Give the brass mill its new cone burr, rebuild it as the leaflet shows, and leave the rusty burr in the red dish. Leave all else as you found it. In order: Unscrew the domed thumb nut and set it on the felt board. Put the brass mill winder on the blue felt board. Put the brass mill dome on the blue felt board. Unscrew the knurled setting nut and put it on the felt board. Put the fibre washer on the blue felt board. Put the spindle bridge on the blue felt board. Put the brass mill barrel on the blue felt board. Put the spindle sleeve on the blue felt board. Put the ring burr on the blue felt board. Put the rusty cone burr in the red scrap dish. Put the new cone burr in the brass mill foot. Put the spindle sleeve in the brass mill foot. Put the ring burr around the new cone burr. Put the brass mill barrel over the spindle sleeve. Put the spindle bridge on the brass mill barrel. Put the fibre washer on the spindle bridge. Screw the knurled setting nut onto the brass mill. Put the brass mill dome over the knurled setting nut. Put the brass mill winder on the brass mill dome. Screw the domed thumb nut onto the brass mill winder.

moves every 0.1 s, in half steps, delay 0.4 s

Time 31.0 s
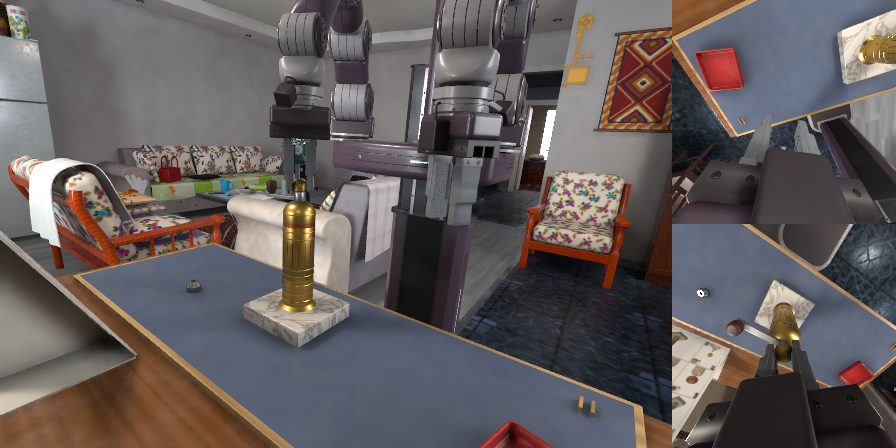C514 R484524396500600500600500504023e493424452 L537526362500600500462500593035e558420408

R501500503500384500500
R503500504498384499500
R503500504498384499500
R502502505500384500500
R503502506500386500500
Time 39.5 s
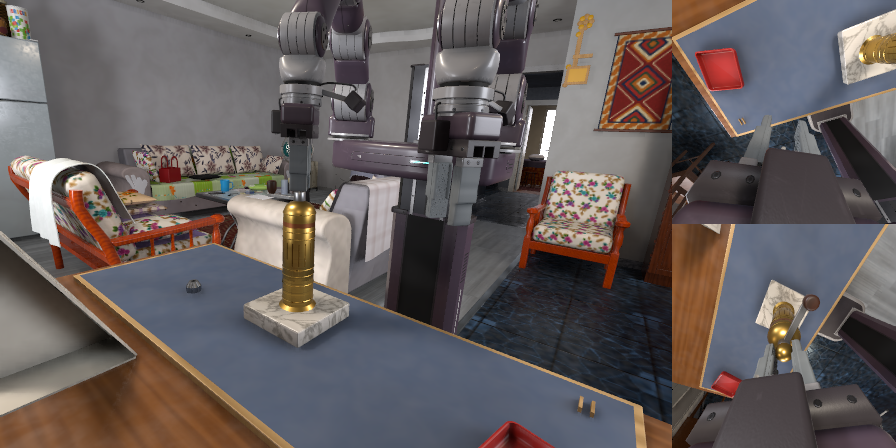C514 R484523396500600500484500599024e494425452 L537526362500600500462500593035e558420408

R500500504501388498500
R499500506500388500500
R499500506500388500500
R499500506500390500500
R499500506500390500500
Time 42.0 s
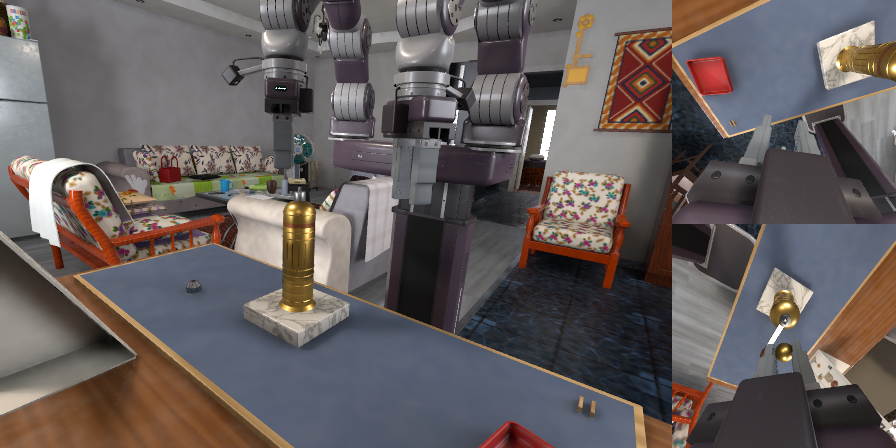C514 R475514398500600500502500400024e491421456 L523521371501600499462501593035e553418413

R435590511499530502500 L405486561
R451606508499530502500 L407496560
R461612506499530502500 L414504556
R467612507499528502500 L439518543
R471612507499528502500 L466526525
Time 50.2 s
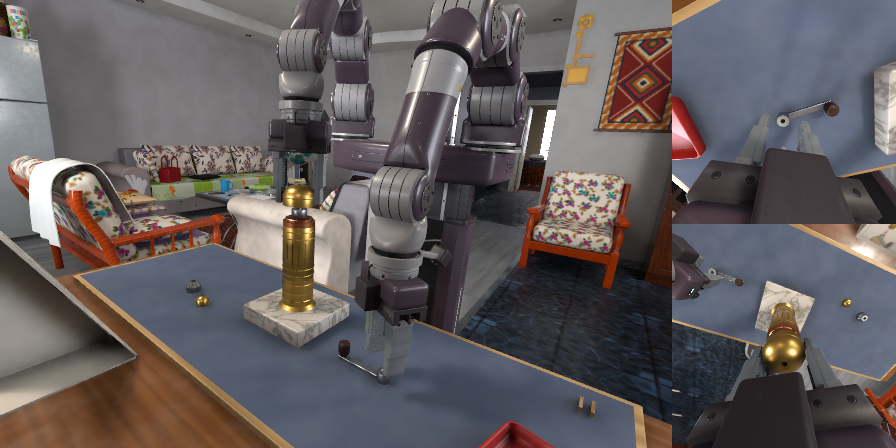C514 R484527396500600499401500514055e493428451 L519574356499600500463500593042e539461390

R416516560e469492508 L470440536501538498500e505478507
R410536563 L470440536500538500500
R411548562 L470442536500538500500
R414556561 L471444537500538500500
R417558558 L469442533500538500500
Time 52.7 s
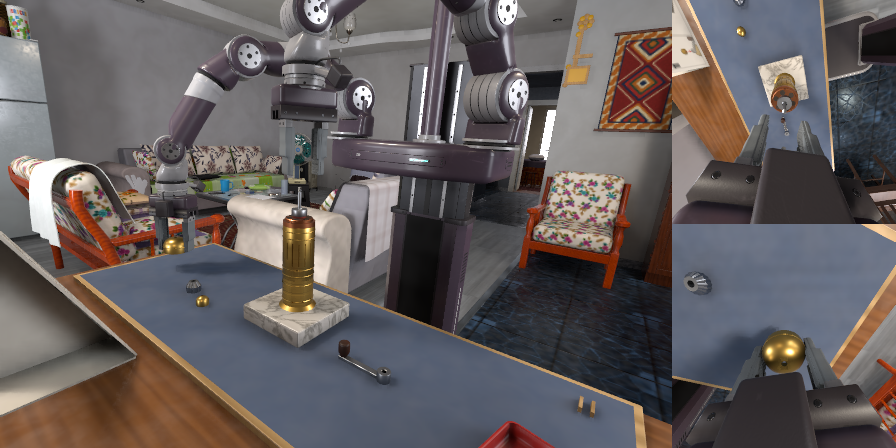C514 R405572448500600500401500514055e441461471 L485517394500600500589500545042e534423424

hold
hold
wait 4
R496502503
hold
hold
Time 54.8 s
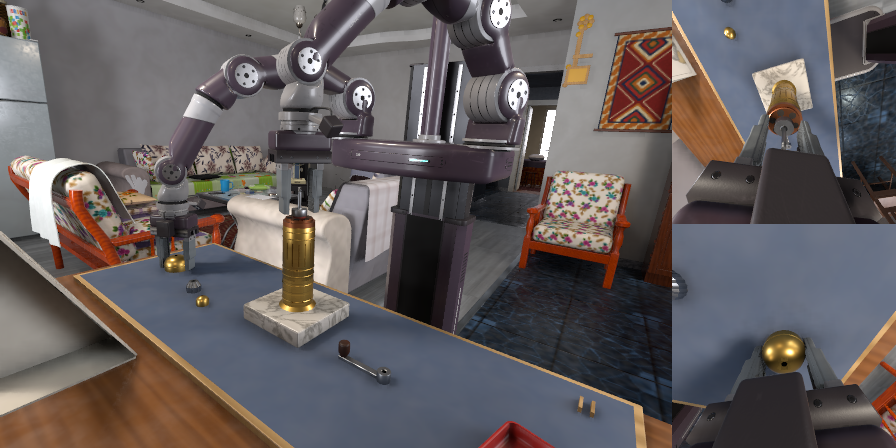C514 R405583448500600500401500514055e439471470 L484534396500600500590500544042e528432422

L499502502
hold
R499500502 L499500502500494500500
R498482504 L499500502500456500500
R498458504500500500464 L499500502500414500490
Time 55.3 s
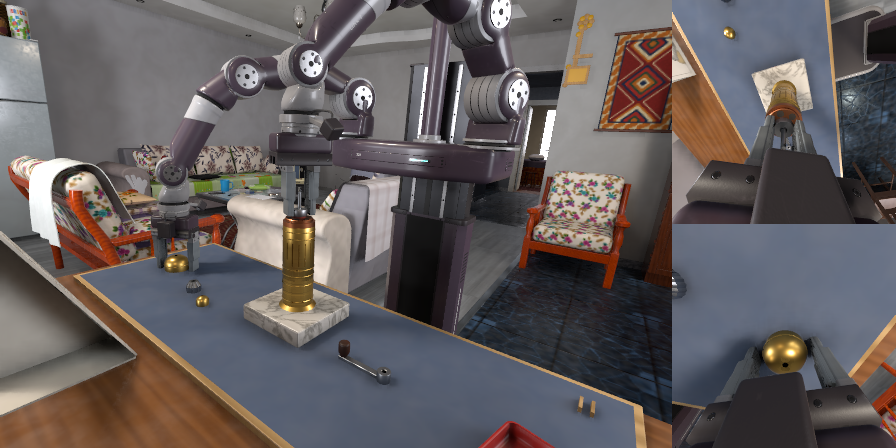C514 R405584448500600500401500514072e439472470 L484534396500600500590500544026e528432422

R504428500 L498500504500392500500
R515406497 L498500504500386500500
R538404488 L498500504500386500500
R555410481 L498500504500386500500
R565416480 L498500504500388500500
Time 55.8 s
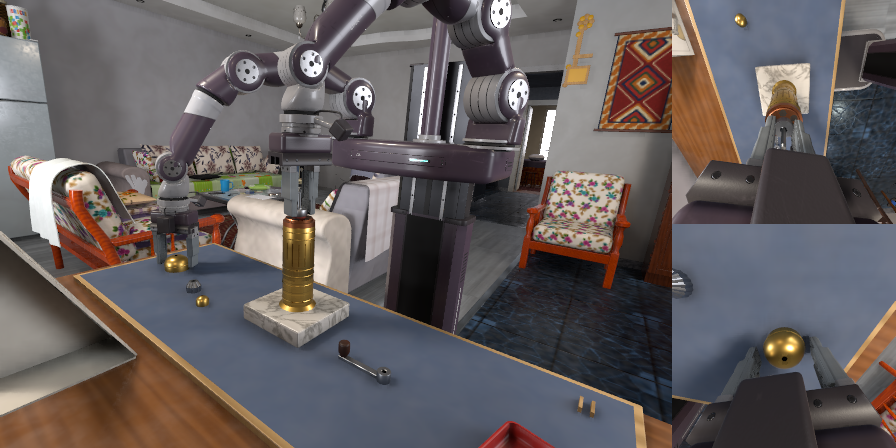C514 R405580449500600500401500514057e440467470 L484534396500600500573500569025e528432422

R568416482 L498500504500388500500
R568414482 L498500504500386500500
R569414480 L498500504500386500500
R571414481 L498500504500386500500
R567416484 L498500504500386500500
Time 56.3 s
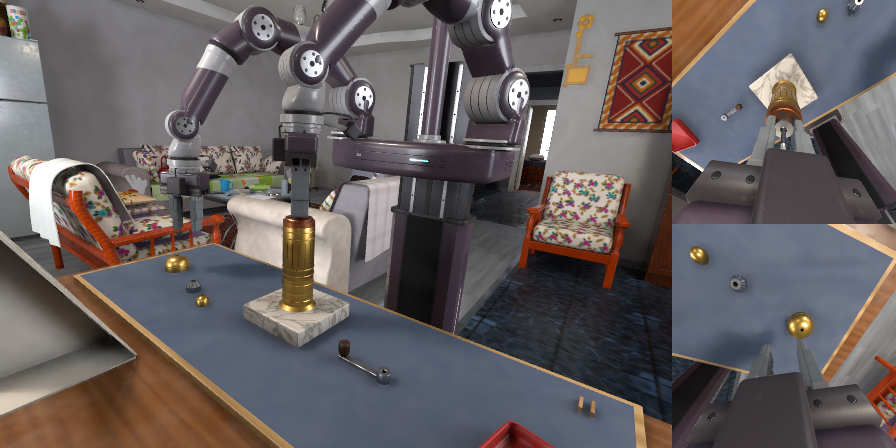C514 R415556445499600500401499514036e449444470 L484534396500600500480500598025e528431422

R554434488 L498500504500386500500
R536456492 L498500504500388500500
R517478498 L498500504500386500500
L498500504500386500500
R501502503 L500500504500388500500
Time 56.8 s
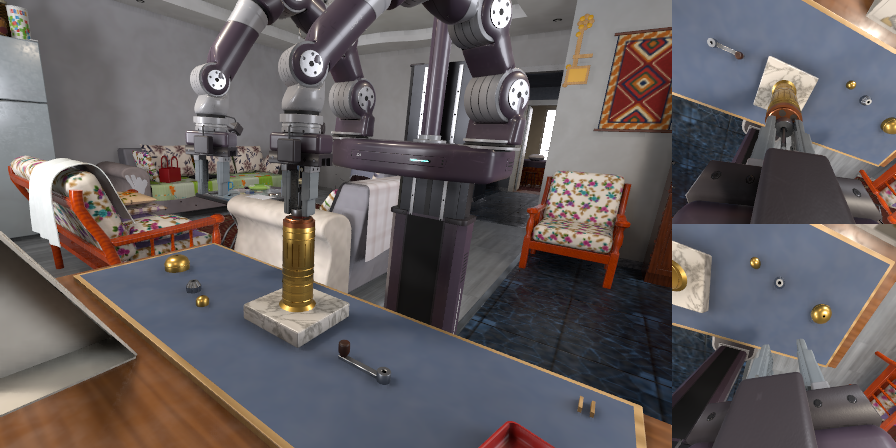C514 R433533439499600500401499514036e465424471 L484534396500600500406500534025e528431422

L500500504500386500500
L500500504500386500500
L500500504500386500500
L500500504500388500500
L500500504500394500500
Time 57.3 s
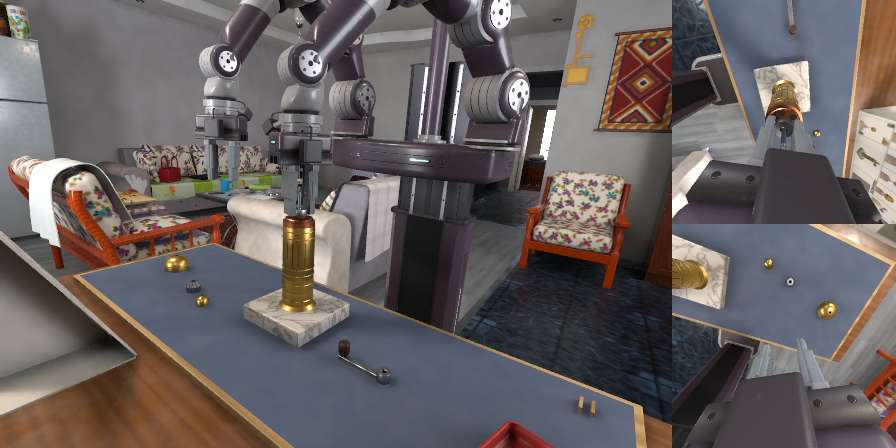C514 R438527438500600500401500514036e470420473 L484534396500600500428500430025e528431422

L500500504500432500500
L499500506500472500500
hold
hold
hold
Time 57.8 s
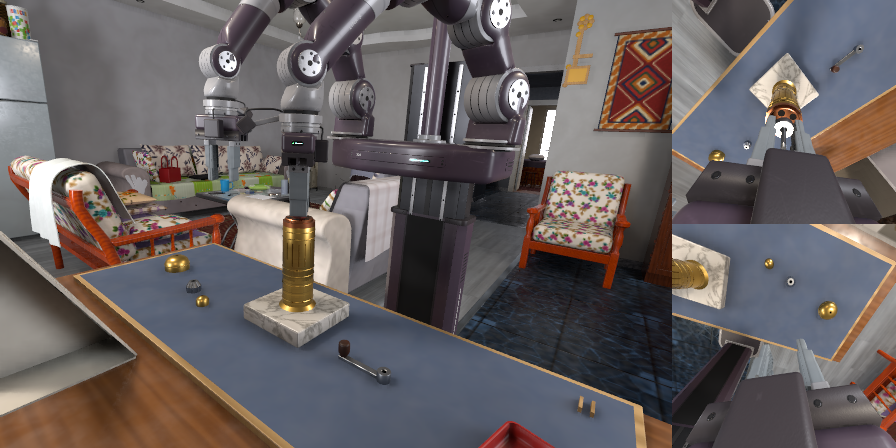C514 R438527438500600500401500514036e470420473 L484534396500600500518500402025e528431422

hold
hold
R499500506
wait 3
R498502504 L500500504500504500515
L500500504500514500500
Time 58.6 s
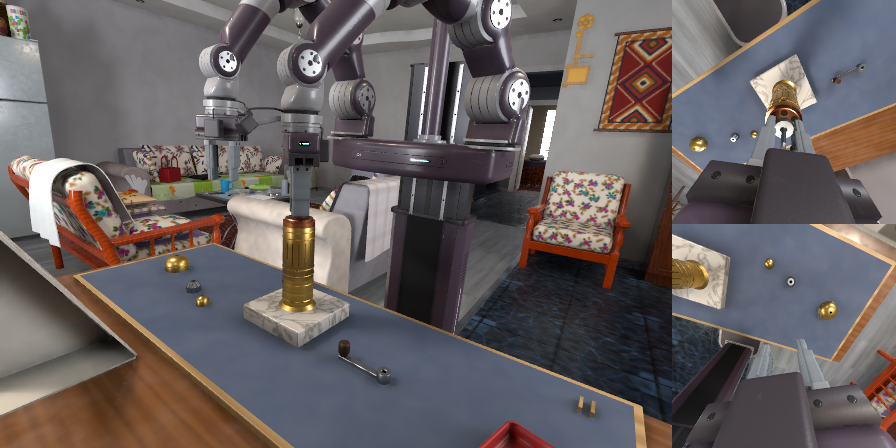C514 R438527438500600500401500514036e470419473 L484534396500600500523500403025e528431422

L500500504500552500500
L499500502500590500500
L499502502500610500500
L499502502500614500500
L499502502500614500500
L499502502500614500500
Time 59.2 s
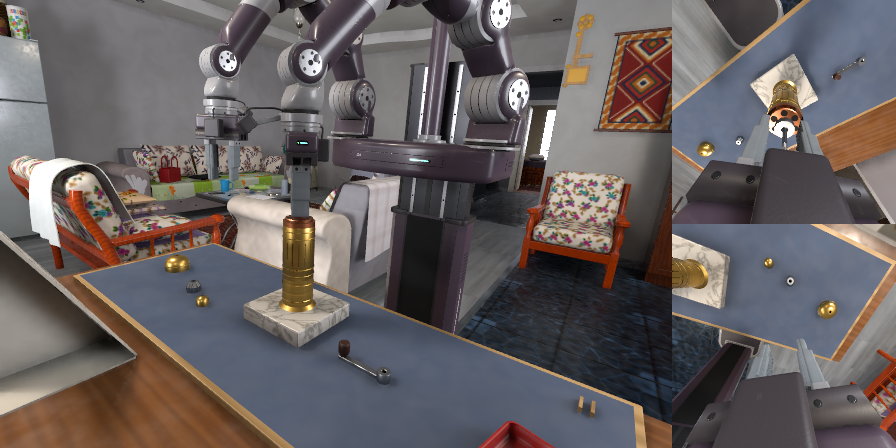C514 R438527438500600500401500514036e470419473 L484534396500600500499500400040e528431422

L499502502500614500500
L499502502500614500500
L499500502500614500500
L498500504500614500500
L500502504500614500500
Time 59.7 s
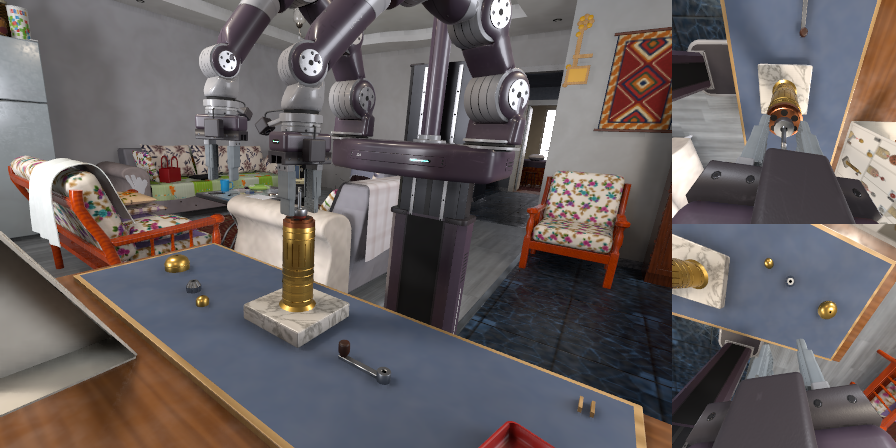C514 R438527438500600500401500514036e470420473 L484534396500600500420500440040e528431422

L500502504500614500500
L498502504498612499500
L498500504498614499500
L499502502500614500500
L499502502500612500500
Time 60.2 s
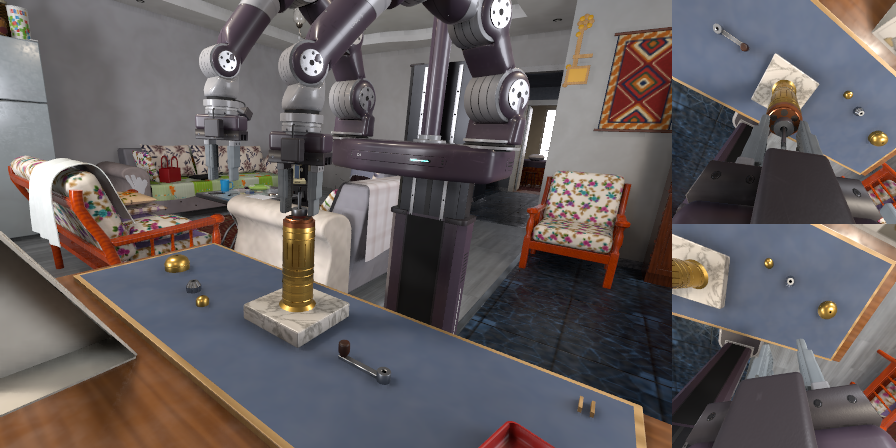C514 R438527438500600500401500514036e470420473 L484534396500600500407500538040e528431422

L497502501500612500500
L498500504500614500500
L498500504500614500500
L498500504498612499500
L498500504498612499500
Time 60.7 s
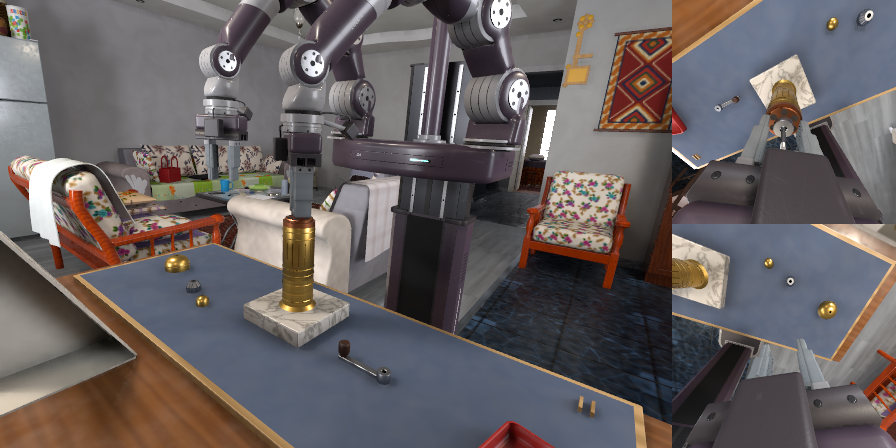C514 R438527438500600500401500514036e470420473 L485534396500600500484500599040e528431422

L499500502500614500500
L499502502500614500500
L499502502500614500500
L499502502500614500500
L499500502500614500500
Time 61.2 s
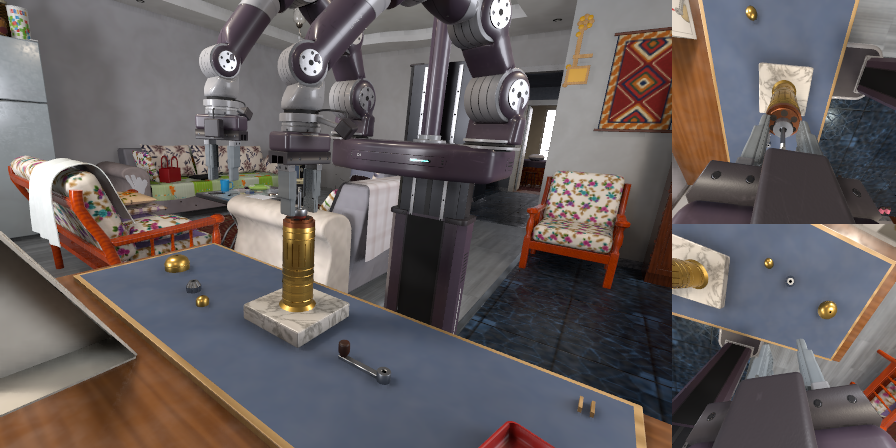C514 R438527438500600500401500514036e470420473 L484534396500600500582500557040e528431422

L499500502499614502500
L498502504499606502500
L500502504500568500500
hold
hold
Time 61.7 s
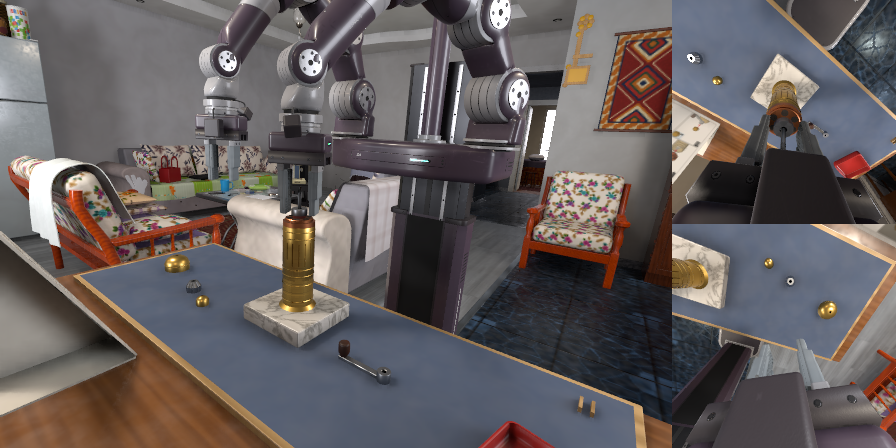C514 R438527438500600500401500514036e470420473 L484534396500600500591500459040e528431422

L499502502500500500478
hold
hold
hold
L499500502500492500500
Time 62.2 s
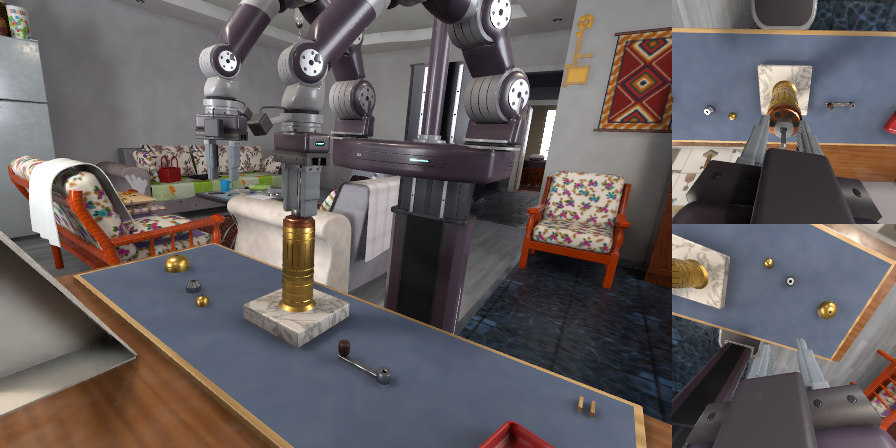C514 R438527438500600500401500514036e470420473 L484534396500600500568500426040e528431422

L499500502500454500500
L499500502500412500500
L499500502500390500500
L499500502500386500500
L499500502500384500500
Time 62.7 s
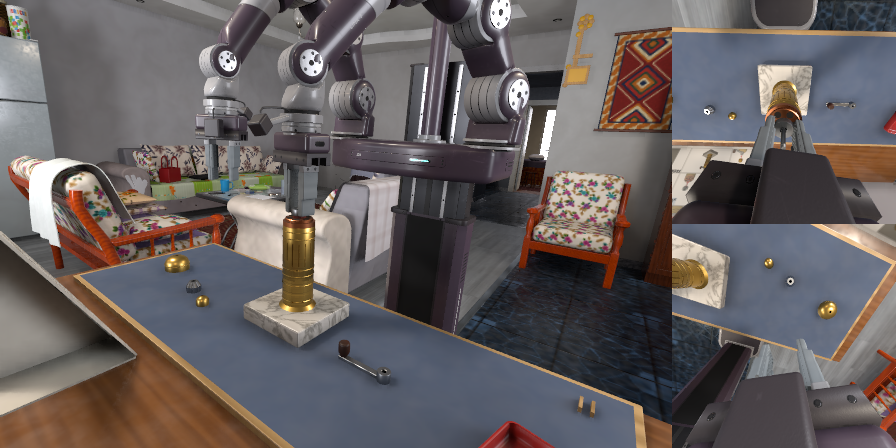C514 R438527438500600500401500514036e470420473 L484534396500600500569500427027e528431422

L499500502500386500500
L499500502500386500500
L499500502500386500500
L501500503500386500500
L501500503500386500500
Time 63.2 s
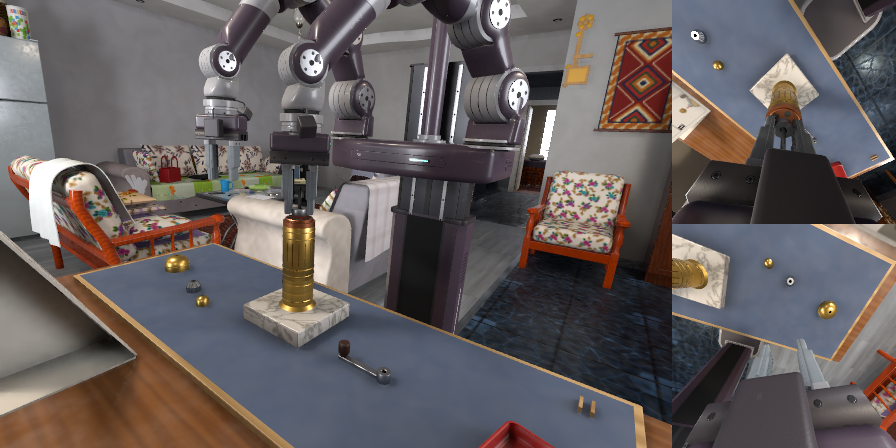C514 R438527438500600500401500514036e470419473 L484534396500600500598500521027e528431422

L501500503500386500500
L501500503501386498500
L501500503501386498500
L501500503501388498500
L501500503500386500500
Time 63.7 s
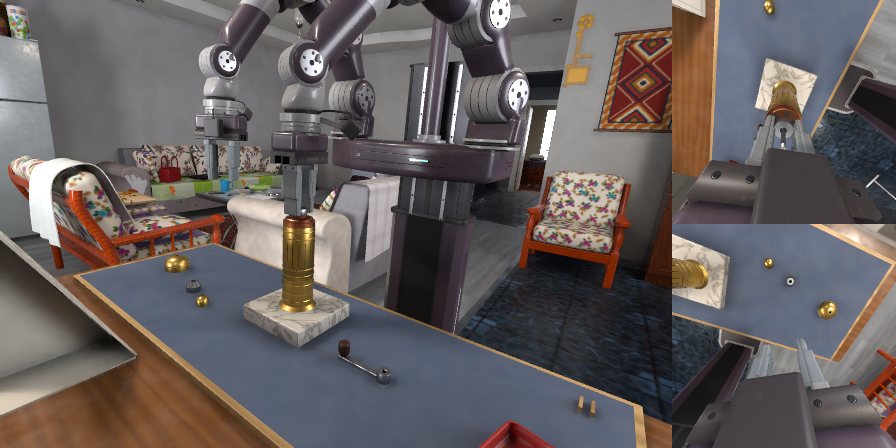C514 R438527438500600500401500514036e470419473 L484534396499600500542500591027e528431422

L500500504500386500500
L500500504500384500500
L500500504500386500500
L500500504500386500500
L500500504502386501500
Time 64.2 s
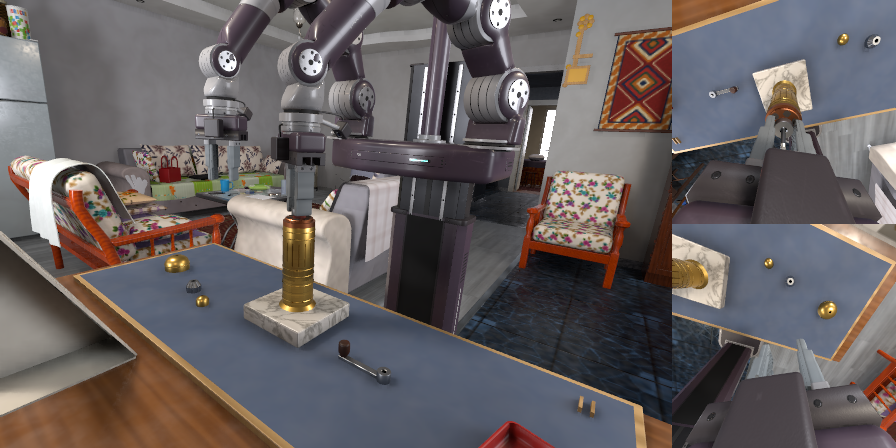C514 R438527438500600500401500514036e470419473 L484534395500600500445500584027e528431422

L499500506502386501500
L499500506500386500500
L499500506500386500500
L499500506500386500500
L499502506500386500500
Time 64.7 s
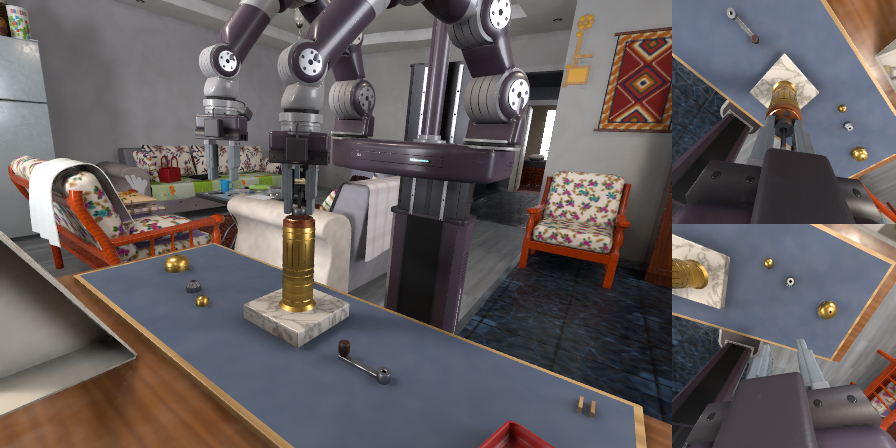C514 R438527438500600500401500514036e470419473 L484534395500600500400500496027e528431422

L499502506500386500500
L498502504500384500500
L498502504500392500500
L498502504500432500500
L498502504500472500500
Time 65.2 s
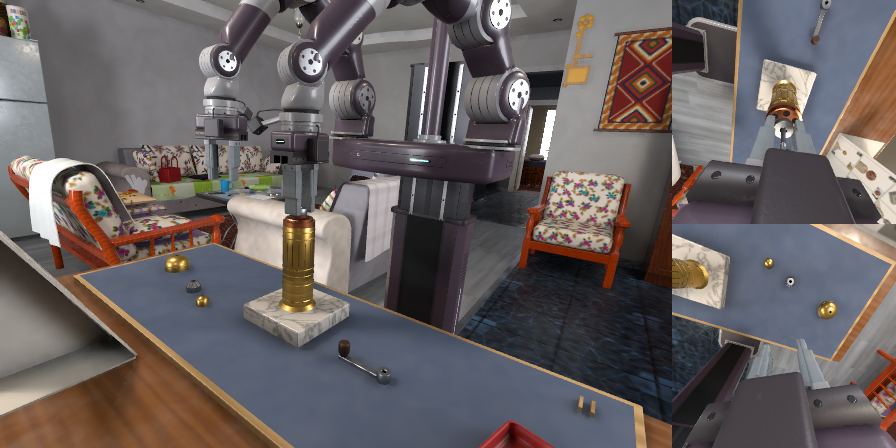C514 R438527438500600500401500514036e470419473 L484534396500600500452500412027e528431422

hold
hold
L498502504500504500514
L498502504500514500500
L498502504500550500500
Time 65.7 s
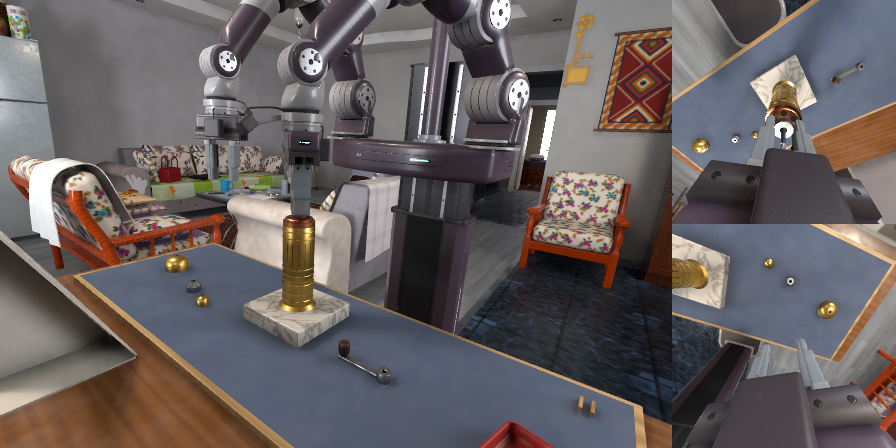C514 R438527438500600500401500514036e470420473 L485534396500600500522500403027e528431422

L497500501500588500500
L497500501500610500500
L499500502500614500500
L498500504500614500500
L498500504500614500500
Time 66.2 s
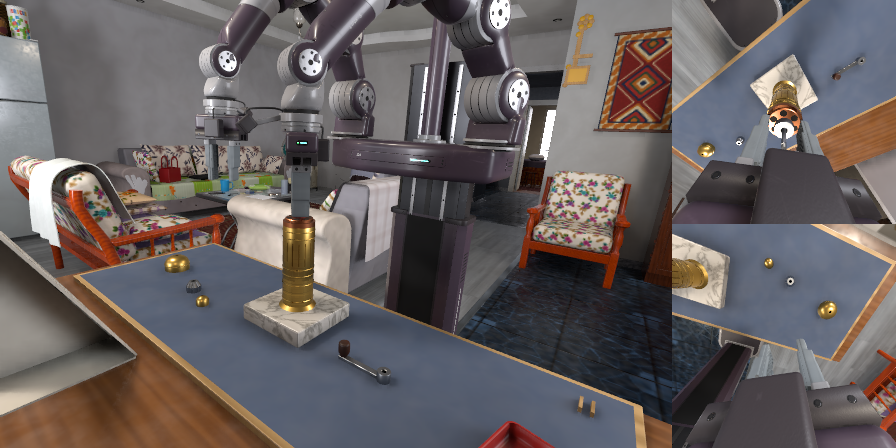C514 R438527438500600500401500514036e470420473 L484534396500600500507500400041e528431422

L498502504500614500500
L498502504500614500500
L498500504500614500500
L498500504500614500500
L499502502500612500500
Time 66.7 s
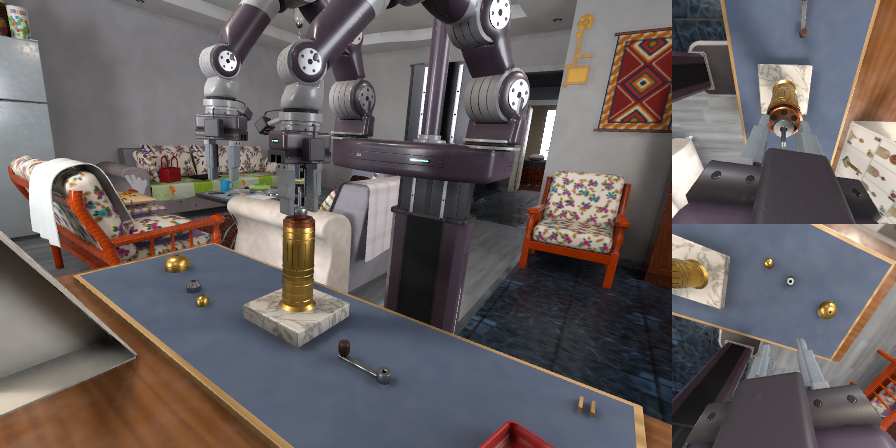C514 R438527438500600500401500514036e470420473 L484533396500600500414500449041e528431422

L499502502500612500500
L499502502500614500500
L499500502500614500500
L499500502500612500500
L498502504498614499500
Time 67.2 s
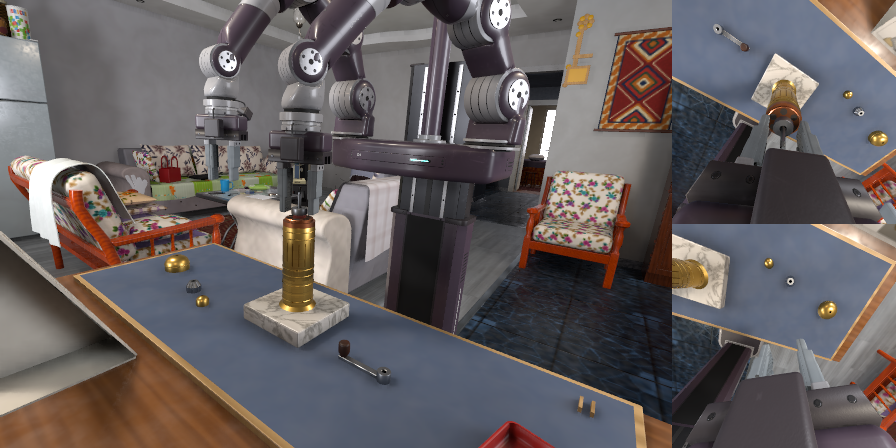C514 R438527438500600500401500514036e470420473 L484534396500600500412500547041e528431422

L498502504498614499500
L498500504500614500500
L499500502500612500500
L499502502500612500500
L499502502498614499500
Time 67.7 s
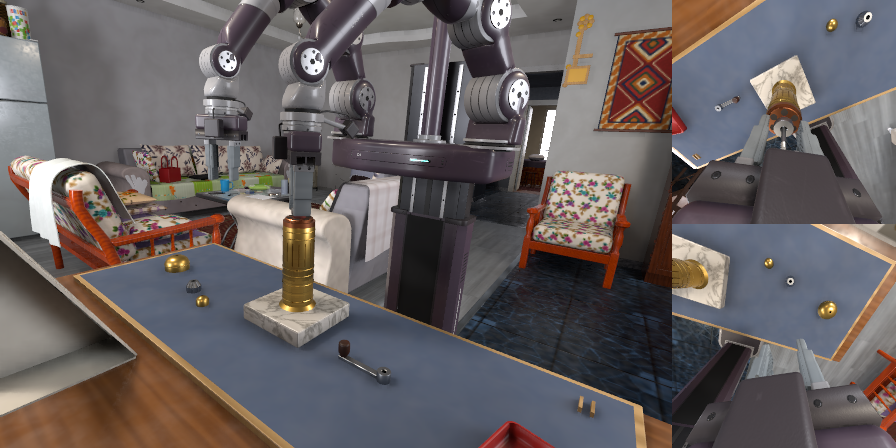C514 R438527438500600500401500514036e470420473 L484533396499600500484500599041e528431422

L499500502498614499500
L498500504500614500500
L498500504500612500500
L499500502500612500500
L500500504500614500500
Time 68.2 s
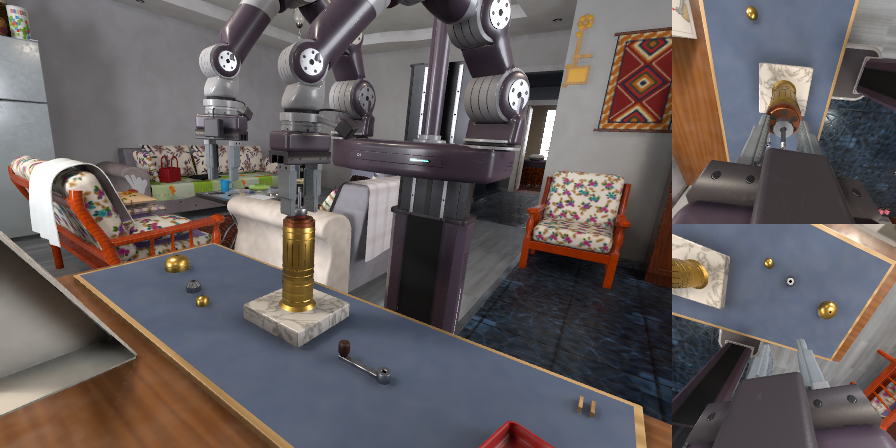C514 R438527438500600500401500514036e470420473 L484534396500600500576500565041e528431422

L500502504500614500500
L498502504500606500500
L499502502500566500500
L499502502500526500500
hold
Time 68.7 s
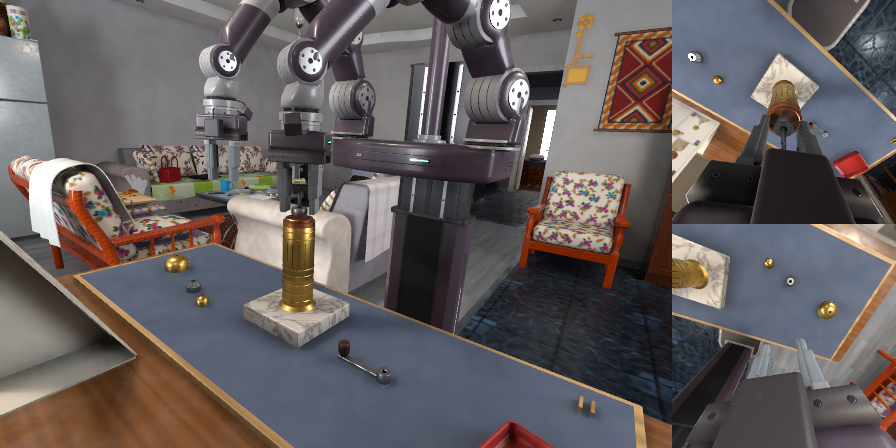C514 R438527438500600500401500514036e470420473 L484533396500600500595500469041e528431422

L499500502500500500477
hold
hold
L498502504
hold
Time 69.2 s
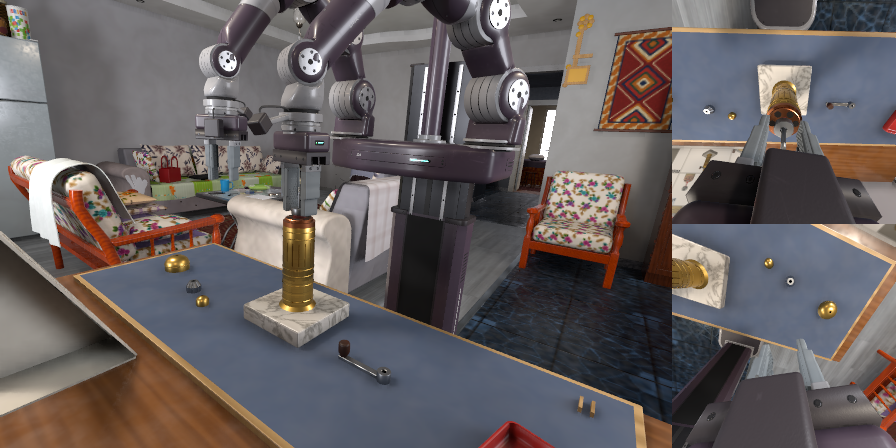C514 R438527438500600500401500514036e470420473 L484533396501600500568500427041e528431422

hold
hold
hold
L498502504499492502500
L498502504499454502500
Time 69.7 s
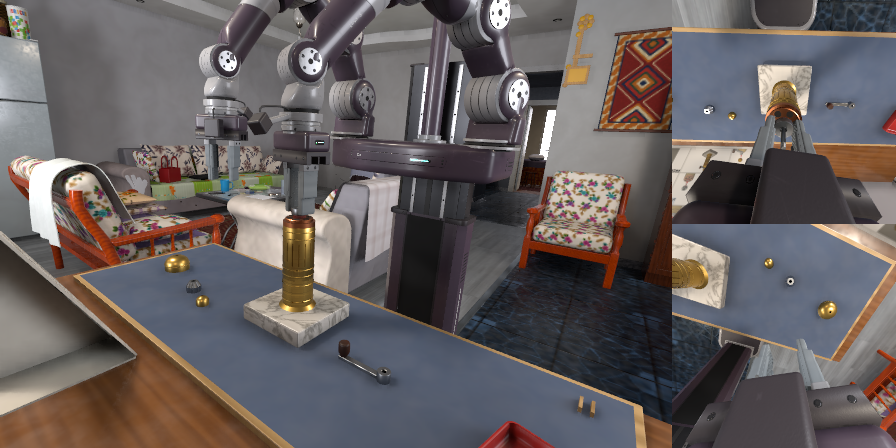C514 R438527438500600500401500514036e470420473 L484533396501600500568500427027e528431422

L499500502500412500500
L499500502500392500500
L499502502500388500500
L499502502500386500500
L499502502500386500500
L499502502500386500500
L499502502500386500500
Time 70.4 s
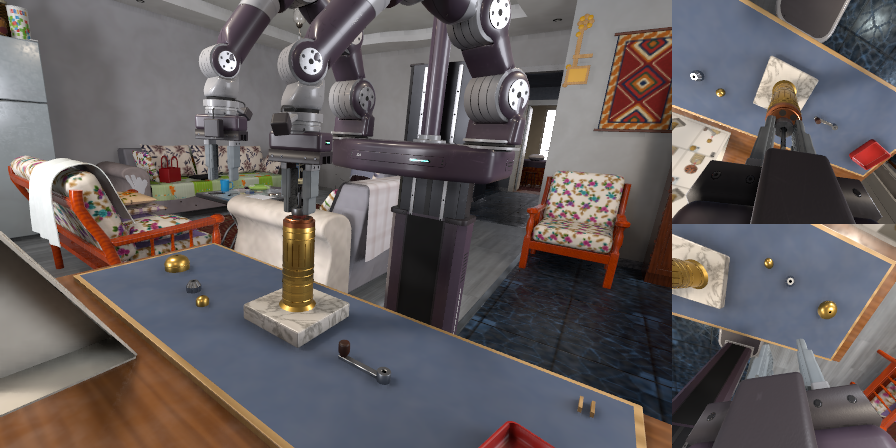C514 R438527438500600500401500514036e470420473 L484533396500600500595500470027e528431422

L499502502500386500500
L498502504500386500500
L498502504500386500500
L498502504500386500500
L499502502500384500500
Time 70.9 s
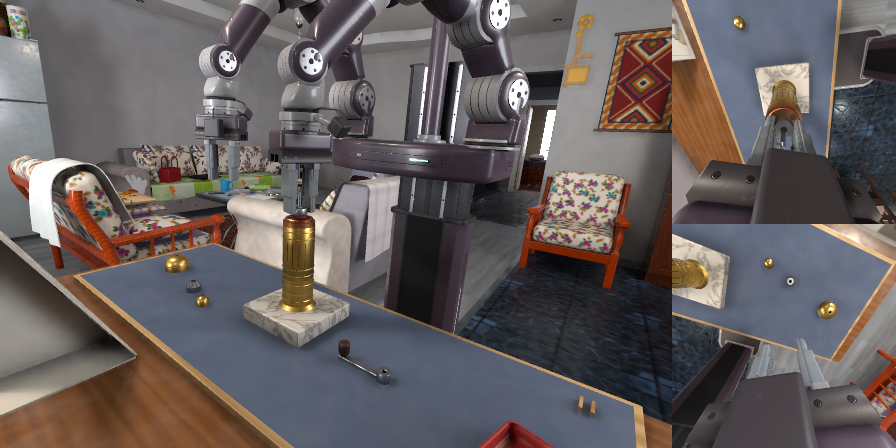C514 R438527438500600500401500514036e470420473 L484533396500600500575500566027e528431422

L499502502500384500500
L499502502500386500500
L499502502500386500500
L498502504500386500500
L498502504500386500500
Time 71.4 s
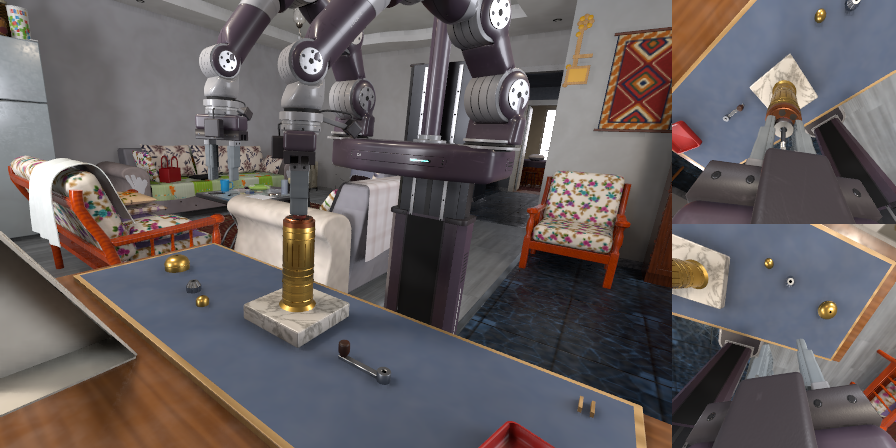C514 R438527438500600500401500514036e470420473 L484533396500600500472500596027e528431422

L498502504500384500500
L498502504500386500500
L498502504500386500500
L498502504500386500500
L498502504500386500500
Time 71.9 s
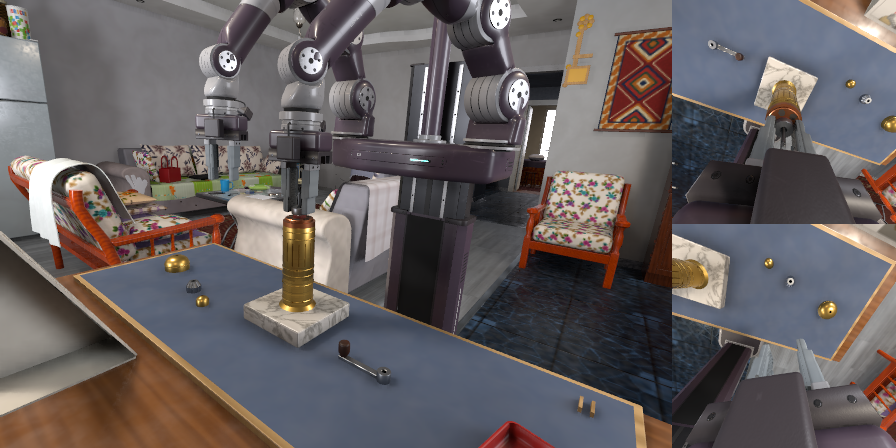C514 R438527438500600500401500514036e470420473 L484533395500600500403500526027e528431422

L498502504500384500500
L498502504500386500500
L497504505500386500500
L497502505500386500500
L497502505500392500500
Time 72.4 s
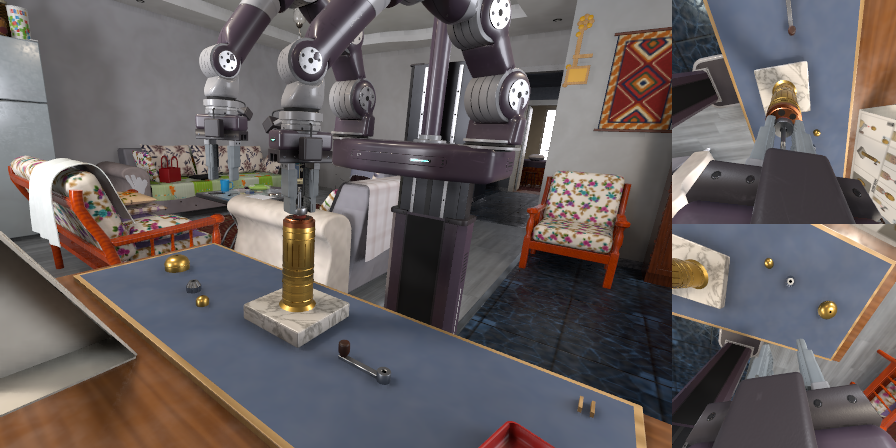C514 R438527438500600500401500514036e470420473 L484533395500600500421500438027e528431422

L495502504500430500500
hold
hold
hold
L496502503500504500515
